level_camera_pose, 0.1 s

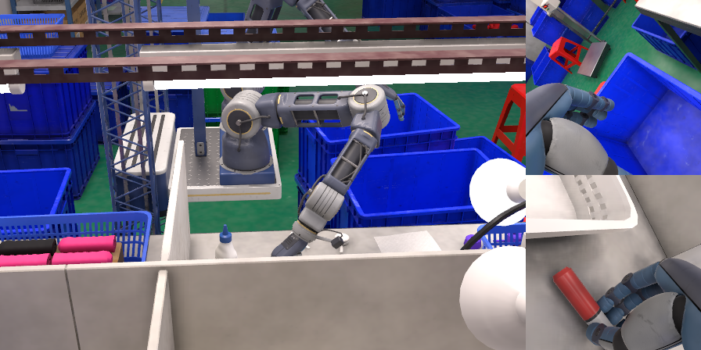R 54 961 1283, -1 100 0, -90 0 -44, 10, tips 12 27 104, 18 50 104, 3 49 104, -11 46 102. L 358 739 1778, 0 100 0, -100 0 -6, 81, tips 13 10 103, 18 -89 104, 3 -89 105, -11 -90 102. Camera 980, 0 46 89, 100 1 0
R513740571499600500410500456010t500500500i500500500m500500500r500500500 L590685695500600500400500494081t500500500i500500500m500500500r500500500

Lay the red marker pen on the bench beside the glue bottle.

R514741571500600500410500456017t501496501i501505501m500504501r500504500 L590685694
